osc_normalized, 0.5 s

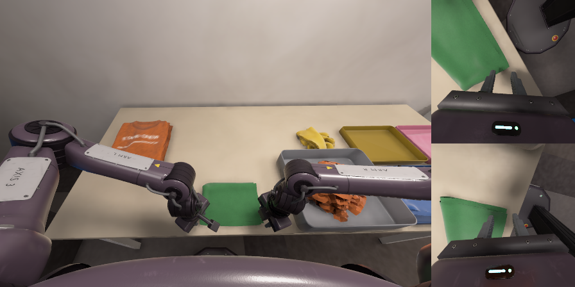R 287 -184 55, 2 5 -100, -94 -33 -3, 41. L 287 62 58, 8 -10 -99, -79 60 -12, 34. Base. Head 0 50. Camera 132 -1 678, 64 0 -77, 0 -100 0

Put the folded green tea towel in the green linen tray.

[-0.015, 0.053, -0.005, -0.020, -0.056, 0.475, 0.03, -0.003, -0.042, -0.021, 0.068, 0.032, -0.091, 0.15, 0.000, 0.000, 0.000, 0.000, 0.000]
